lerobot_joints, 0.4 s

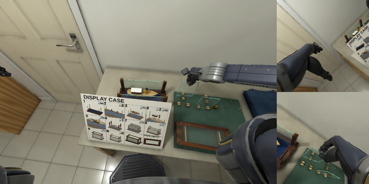R joints 71 101 -123 107 45 -39 82, 472 -357 1002, 0 0 -100, 96 -28 0, 0, tips 14 39 124, 24 52 125, 6 54 125, -10 41 59, -21 40 54. L joints 93 68 -44 101 99 -95 -26, 381 406 1232, 18 -11 -98, -85 49 -21, 96, tips 15 12 123, 21 -106 124, 4 -106 125, -13 -107 122, -28 -104 102. Torso joints 691. Base. Head -9 56. Camera 102 -10 1540, 55 -8 -83, -15 -99 0
{"right_j1.pos": 70.8, "right_j2.pos": 100.7, "right_j3.pos": -122.7, "right_j4.pos": 107.4, "right_j5.pos": 45.0, "right_j6.pos": -39.3, "right_j7.pos": 81.9, "right_grip.pos": 0, "right_thumb_x.pos": 14.5, "right_thumb_y.pos": 38.9, "right_thumb_z.pos": 124.1, "right_index_x.pos": 24.0, "right_index_y.pos": 52.5, "right_index_z.pos": 125.5, "right_middle_x.pos": 5.9, "right_middle_y.pos": 54.3, "right_middle_z.pos": 125.1, "right_ring_x.pos": -9.6, "right_ring_y.pos": 41.0, "right_ring_z.pos": 59.3, "right_little_x.pos": -21.2, "right_little_y.pos": 40.2, "right_little_z.pos": 53.5, "left_j1.pos": 92.5, "left_j2.pos": 68.1, "left_j3.pos": -43.5, "left_j4.pos": 101.3, "left_j5.pos": 99.0, "left_j6.pos": -94.8, "left_j7.pos": -25.8, "left_grip.pos": 100, "left_thumb_x.pos": 15.0, "left_thumb_y.pos": 12.0, "left_thumb_z.pos": 123.1, "left_index_x.pos": 21.1, "left_index_y.pos": -105.7, "left_index_z.pos": 124.2, "left_middle_x.pos": 4.0, "left_middle_y.pos": -106.2, "left_middle_z.pos": 125.3, "left_ring_x.pos": -12.5, "left_ring_y.pos": -106.9, "left_ring_z.pos": 121.5, "left_little_x.pos": -28.1, "left_little_y.pos": -104.4, "left_little_z.pos": 102.2, "t1.pos": 691.3, "forward.pos": 0.0, "left.pos": 0.0, "turn_left.pos": 0.0, "pan.pos": -8.5, "tilt.pos": 56.5}

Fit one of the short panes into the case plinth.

{"right_j1.pos": 59.8, "right_j2.pos": 99.5, "right_j3.pos": -111.9, "right_j4.pos": 92.4, "right_j5.pos": 65.0, "right_j6.pos": -41.2, "right_j7.pos": 58.6, "right_grip.pos": 0, "right_thumb_x.pos": 15.8, "right_thumb_y.pos": 45.8, "right_thumb_z.pos": 122.1, "right_index_x.pos": 23.3, "right_index_y.pos": 49.1, "right_index_z.pos": 124.1, "right_middle_x.pos": 5.8, "right_middle_y.pos": 52.0, "right_middle_z.pos": 124.0, "right_ring_x.pos": -9.7, "right_ring_y.pos": 41.2, "right_ring_z.pos": 59.2, "right_little_x.pos": -20.9, "right_little_y.pos": 40.1, "right_little_z.pos": 53.4, "left_j1.pos": 92.6, "left_j2.pos": 68.1, "left_j3.pos": -43.5, "left_j4.pos": 101.3, "left_j5.pos": 99.0, "left_j6.pos": -94.8, "left_j7.pos": -25.9, "left_grip.pos": 100, "left_thumb_x.pos": 15.0, "left_thumb_y.pos": 12.0, "left_thumb_z.pos": 123.1, "left_index_x.pos": 21.1, "left_index_y.pos": -105.7, "left_index_z.pos": 124.2, "left_middle_x.pos": 4.0, "left_middle_y.pos": -106.2, "left_middle_z.pos": 125.3, "left_ring_x.pos": -12.6, "left_ring_y.pos": -106.9, "left_ring_z.pos": 121.5, "left_little_x.pos": -28.2, "left_little_y.pos": -104.4, "left_little_z.pos": 102.2, "t1.pos": 691.2, "forward.pos": 0.1, "left.pos": -0.2, "turn_left.pos": 0.0, "pan.pos": -8.5, "tilt.pos": 56.5}
